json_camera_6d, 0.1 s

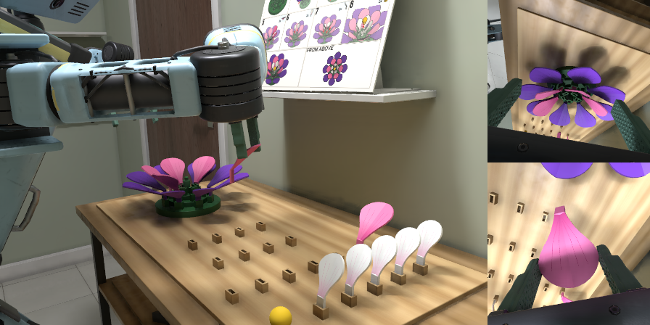R 11 -28 925, 17 97 15, 39 -20 90, 68. L -310 -121 1243, 29 94 -17, 80 -14 59, 110. Base. Camera 351, -4 -98 -21
{"right": {"position": [0.011, -0.028, 0.925], "rotation": [-0.907, 0.097, 0.411, 0.386, -0.202, 0.900], "gripper": 0.068}, "left": {"position": [-0.310, -0.121, 1.243], "rotation": [-0.527, 0.309, 0.791, 0.798, -0.140, 0.586], "gripper": 0.110}, "base": [0.000, 0.000, 0.000]}

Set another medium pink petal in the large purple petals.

{"right": {"position": [-0.038, -0.034, 0.968], "rotation": [-0.780, 0.044, 0.624, 0.608, -0.183, 0.773], "gripper": 0.058}, "left": {"position": [-0.311, -0.120, 1.243], "rotation": [-0.527, 0.309, 0.791, 0.798, -0.140, 0.586], "gripper": 0.110}, "base": [0.000, 0.000, 0.000]}
